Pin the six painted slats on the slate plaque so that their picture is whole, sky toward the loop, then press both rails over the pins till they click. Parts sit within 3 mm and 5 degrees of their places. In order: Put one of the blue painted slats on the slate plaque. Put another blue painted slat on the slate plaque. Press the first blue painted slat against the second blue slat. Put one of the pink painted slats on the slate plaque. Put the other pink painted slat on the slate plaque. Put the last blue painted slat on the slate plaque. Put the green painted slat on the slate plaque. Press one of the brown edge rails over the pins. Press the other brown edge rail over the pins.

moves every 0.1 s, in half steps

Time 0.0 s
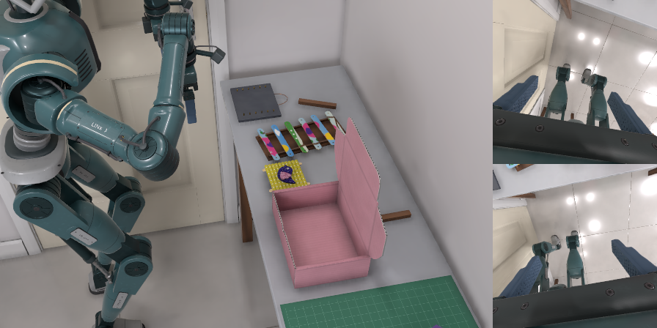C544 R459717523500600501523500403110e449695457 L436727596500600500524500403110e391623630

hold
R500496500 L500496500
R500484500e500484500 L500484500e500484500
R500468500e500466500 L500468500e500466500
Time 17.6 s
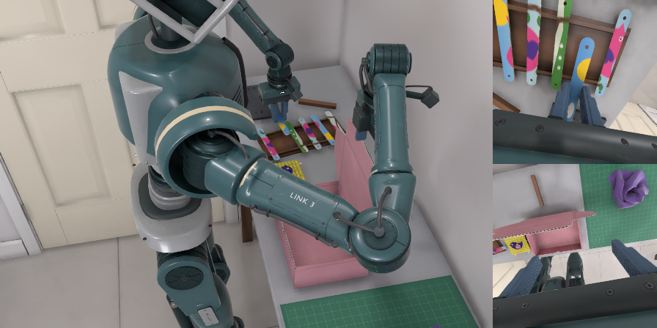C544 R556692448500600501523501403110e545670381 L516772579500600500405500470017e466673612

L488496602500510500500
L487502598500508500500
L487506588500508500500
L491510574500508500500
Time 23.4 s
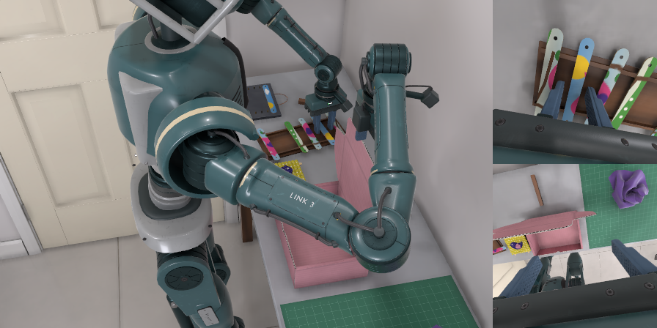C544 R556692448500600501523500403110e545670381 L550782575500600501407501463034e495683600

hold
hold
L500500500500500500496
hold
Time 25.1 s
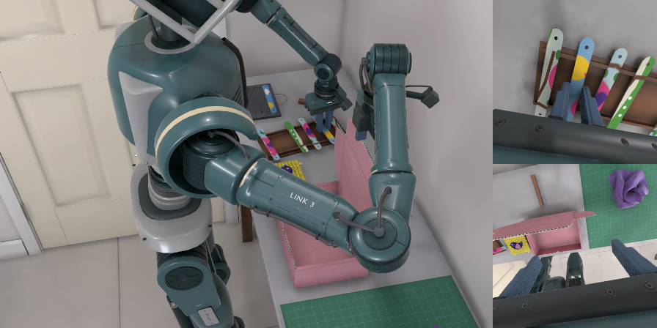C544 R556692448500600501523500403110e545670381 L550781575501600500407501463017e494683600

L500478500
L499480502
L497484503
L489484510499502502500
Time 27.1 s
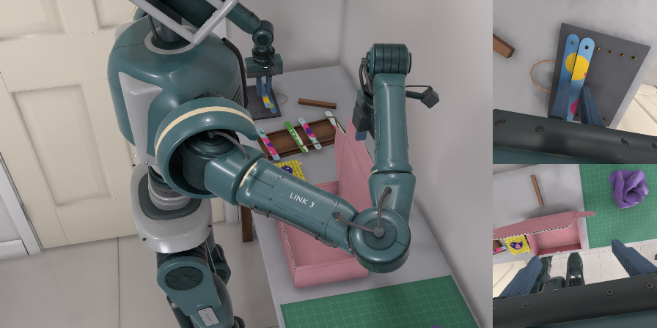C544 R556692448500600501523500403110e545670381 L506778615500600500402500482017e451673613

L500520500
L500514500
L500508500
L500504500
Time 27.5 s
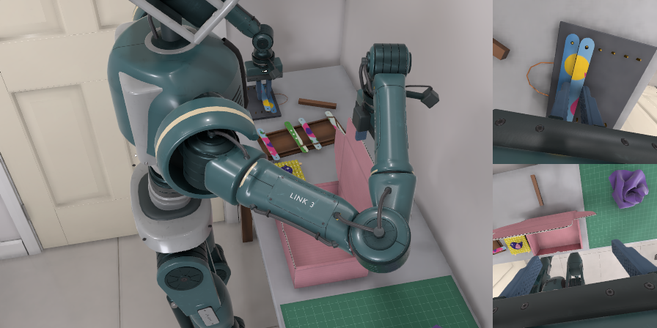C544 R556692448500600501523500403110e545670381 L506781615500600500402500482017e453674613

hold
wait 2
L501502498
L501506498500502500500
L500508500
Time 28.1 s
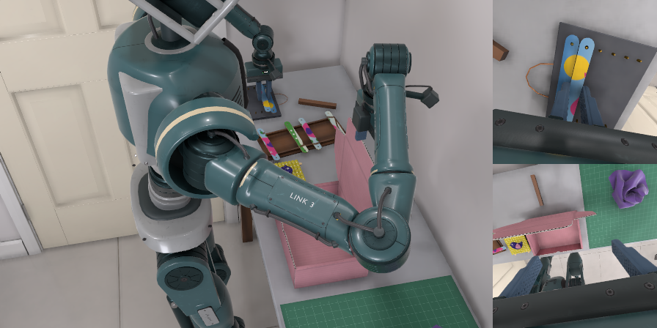C544 R556692448500600501523500403110e545670381 L506782615500600500402500482017e454674613

L500506500500500500515
L500502500500500500510
Le504494501
hold
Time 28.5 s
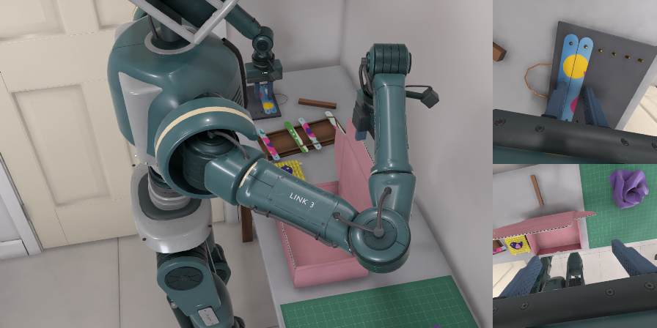C544 R556692448500600501523500403110e546670381 L506782615500600500402500482027e454674613

hold
L498502499
hold
hold
L500494500
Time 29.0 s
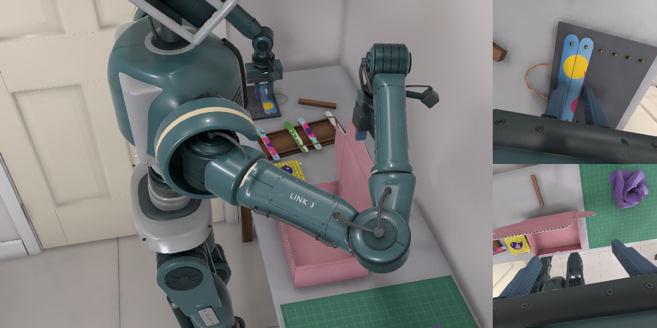C544 R556692448500600501523501403110e546670381 L506782615500600500402500482027e455674613

L500486500500500500505
L500476500
L501470498500498500507
L501472498500490500500
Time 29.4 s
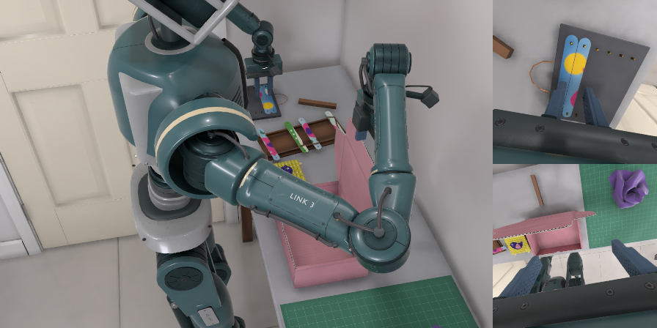C544 R556692448500600501523500403110e546670381 L506777614500600500402500481027e451672613

L501480496500480500500
L500486494500470500500
L500490492500466500500
L501490490500462500500
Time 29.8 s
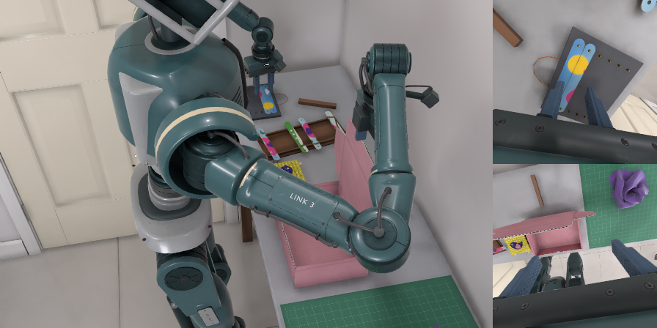C544 R556692448500600501523500403110e546670381 L506774613500600500409501459034e449671613

L501490488500462500500
L499492487500464500500
L499494487500464500500
L500494485500462500500
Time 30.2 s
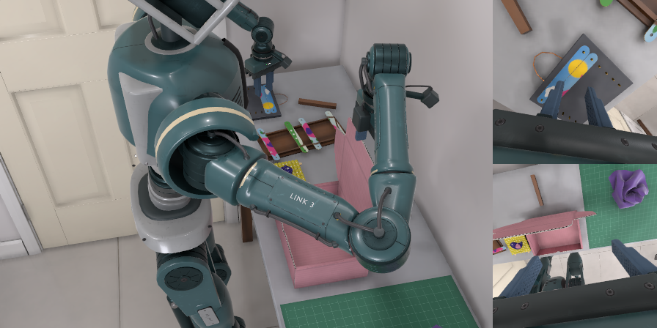C544 R556692448500600501523500403110e546670381 L506772610500600501424501435034e448671613

L500494484500462500500
L500494484500462500500
L501494482500462500500
L501496480500464500500
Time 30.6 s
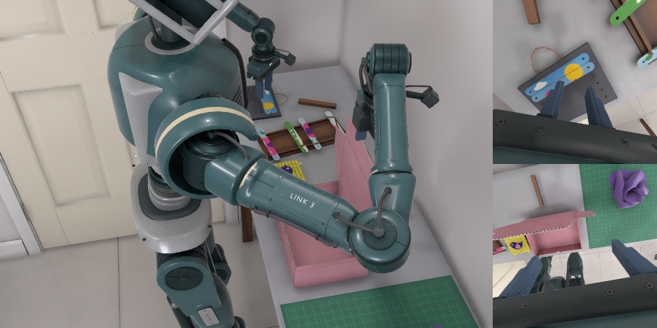C544 R556692448500600501523500403110e546670381 L506771606500600501446501416034e447671613

L502496478498464499500
L500496475498462499500
L500496475500462500500
L500498475500464500500
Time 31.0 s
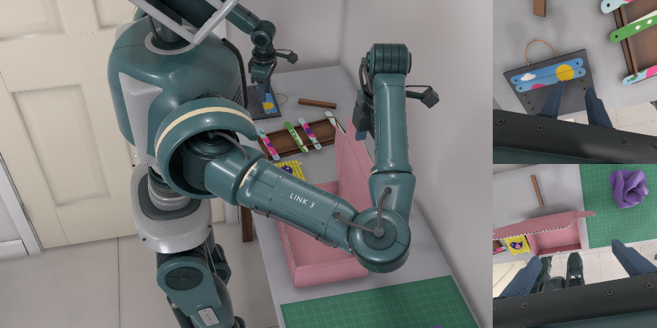C544 R556692448500600501523500403110e546670381 L507770601500600501472501404034e447671613

L501498473500464500500
L501498471499462502500
L502498468500462500500
L500498467500462500500e514498502
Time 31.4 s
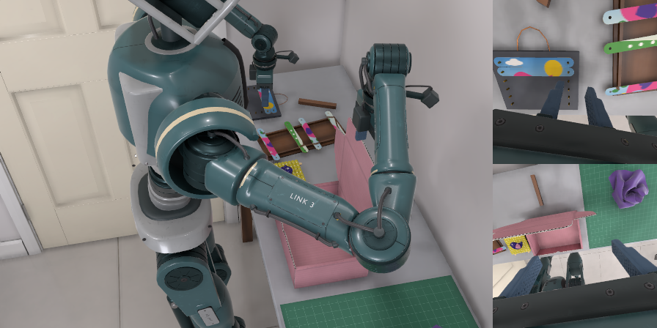C544 R556692448500600501523500403110e546670381 L507770594500600501500501400034e449672613

L500498467500464500500
L502498468500464500500
L501500465498462499500
L500500467498462499500
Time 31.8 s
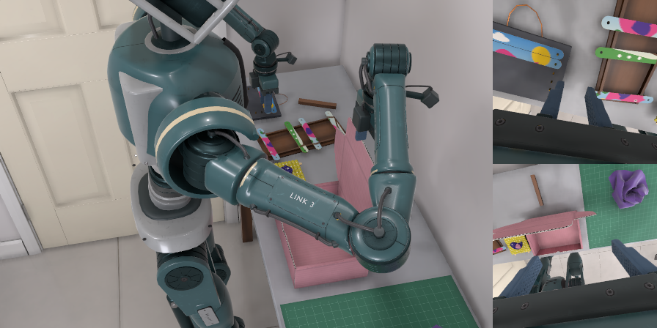C544 R556692448500600501523500403110e545670381 L508769587500600500528500404034e451672613

L500500469500464500500
L500500467500462500500
L500500467500462500500
L502502469500464500500
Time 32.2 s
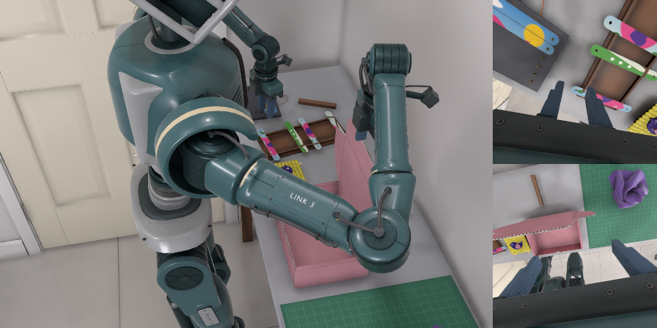C544 R556692448500600501523500403110e545670381 L508769580500600500553500415034e454673613

L502502468500462500500
L500502469500462500500
L497502470500464500500
L499504473500462500500
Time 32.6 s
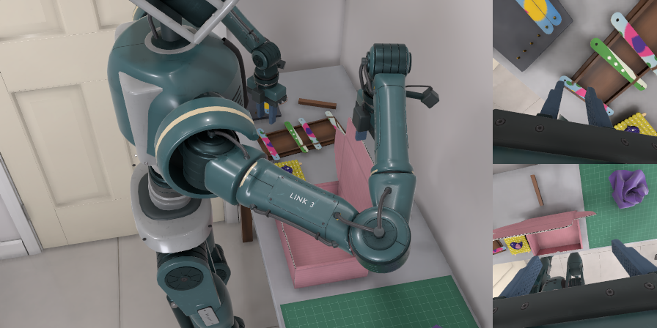C544 R556692448500600501523500403110e545670381 L508770573500600501575501434034e458675613

L501504473498462499500e519506497
L500504475500464500500e521504497
L502504478500462500500
L501504480500462500500
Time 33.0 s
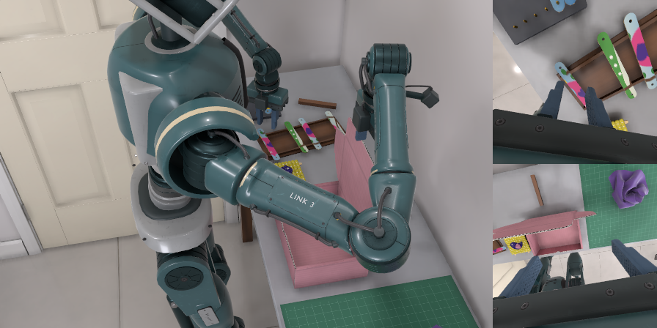C544 R556692448500600501523500403110e545670381 L509771568500600500591500458034e462676613

L501504482500464500500
L500504484500464500500
L500504484500462500500
L500506485500462500500
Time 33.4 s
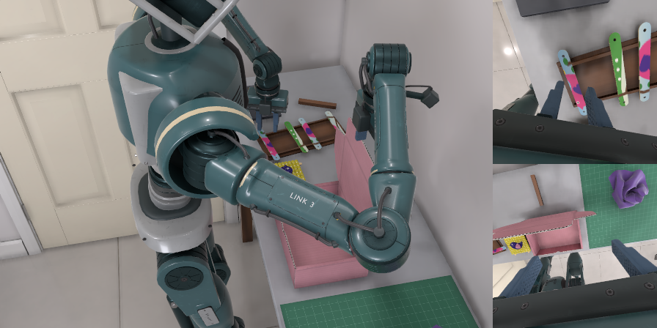C544 R556692448500600501523500403110e545670381 L509772564499600500599501485034e465678612

L501508488500462500500
L501508488500462500500
L501508490500462500500
L501510490500464500500e511504499
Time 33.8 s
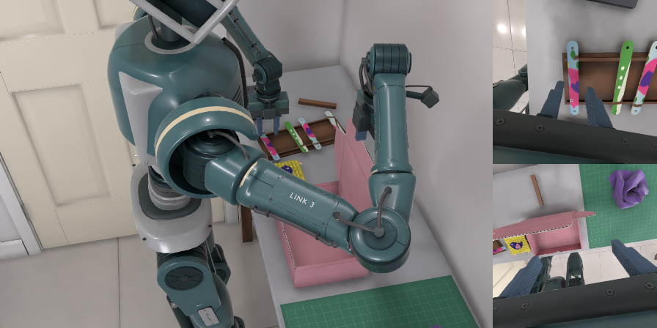C544 R556692448500600501523500403110e545670381 L509774562499600500599501514034e466681611

L501512490500466500500
L502512492501468498500
L499514496500474500500
L501510498498486499500
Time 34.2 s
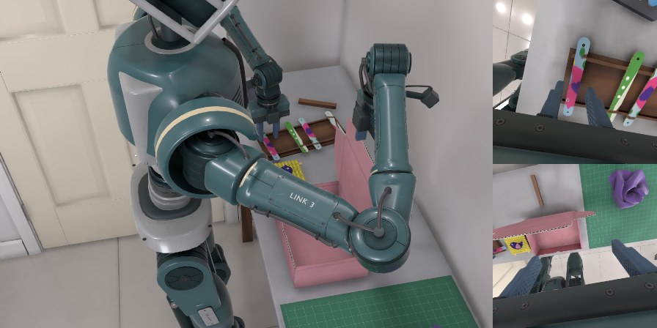C544 R556692448500600501523500403110e545670381 L509777561499600500594501535034e468683611

L501502498
hold
hold
L500506500
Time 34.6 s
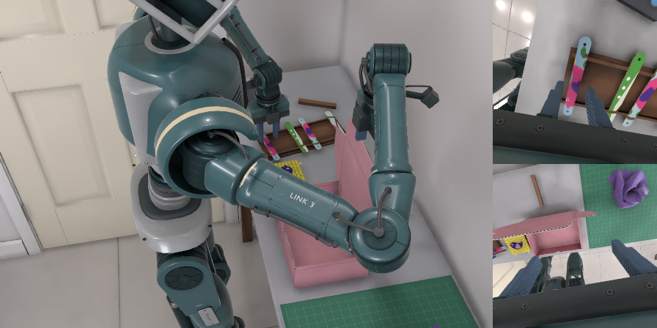C544 R556692448500600501523501403110e545670381 L509777560500600499594500535034e468683611

L500514500
L500522500
L500524500
L498522501
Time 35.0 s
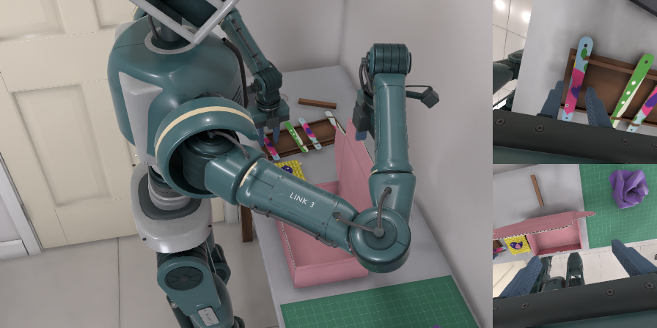C544 R556692448500600501523500403110e545670381 L509781560500600499594500535034e469685610

L498516501
hold
L501502498
L501500498500500500496
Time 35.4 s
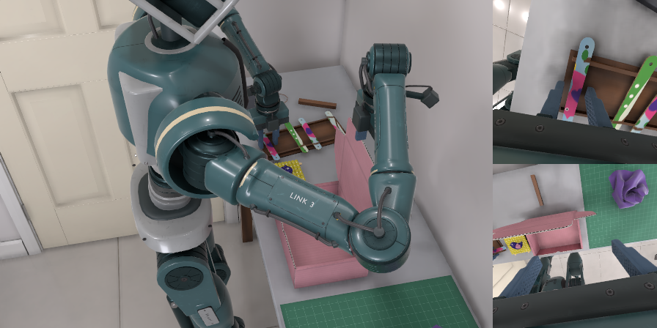C544 R556692448500600501523500403110e545670381 L509783560500600499594500535033e470686609

L500500500
L500500500500500500496
hold
L500500500500500500496
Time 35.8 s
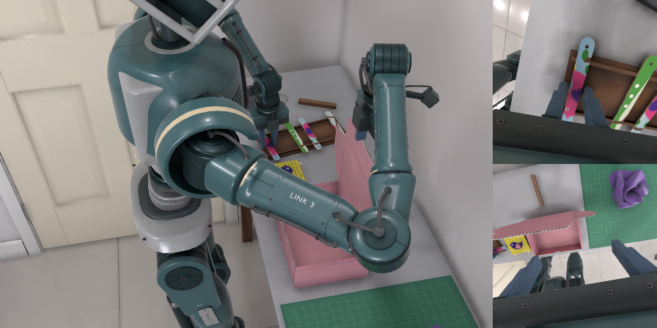C544 R556692448500600501523500403110e545670381 L509783560500600499594500535023e470686609

hold
L500500500500500500496
hold
L500500500500500500496
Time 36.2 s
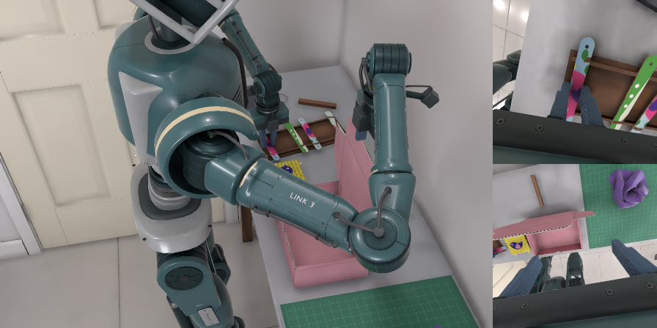C544 R556692448500600501523500403110e545670381 L509783560500600499594500535018e470686609

hold
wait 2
L500494500
L500486500
L500476500
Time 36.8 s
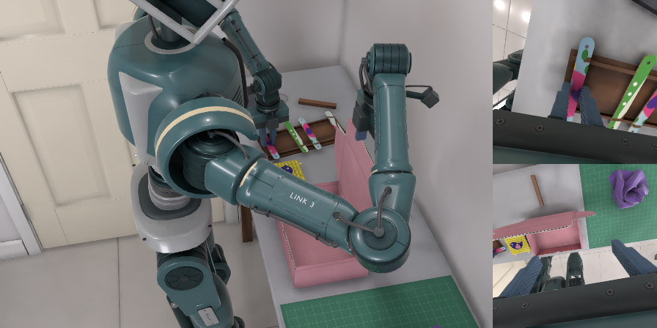C544 R556692448500600501523500403110e545670381 L509781560500600499594500535017e469685610

L499470502500502500500
L499474504500510500500
L501484504502520501500
L500490506502530501500
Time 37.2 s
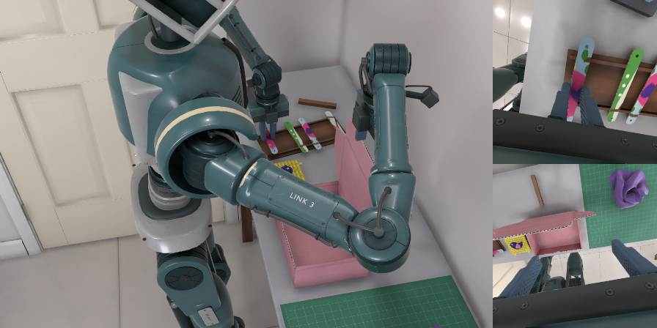C544 R556692448500600501523500403110e545670381 L509776561500600500597500525017e467683611

L500492508500536500500e499484504
L499492510500536500500
L499492510500536500500
L497494512499536502500
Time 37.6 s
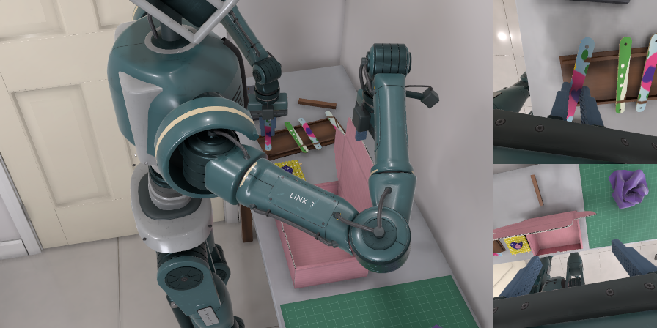C544 R556692448500600501523501403110e545670381 L509774563500600500600500497017e467680611

L499494512500538500500
L498494514500538500500
L498494516500538500500
L498496516500536500500
